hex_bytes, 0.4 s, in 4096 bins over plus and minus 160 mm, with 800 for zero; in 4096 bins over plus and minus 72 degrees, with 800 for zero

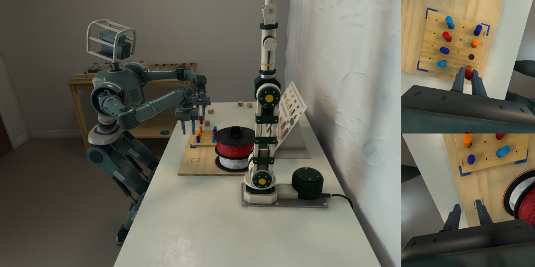R -99 651 1371, 0 100 -1, 100 -1 -9, 36. L -40 672 1583, -3 94 -34, -99 1 10, 16. Base. Camera 786, -3 44 90, 100 6 0

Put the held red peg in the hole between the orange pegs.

7C17B37F0800800800AD2926861A3C800800800FF2800800800
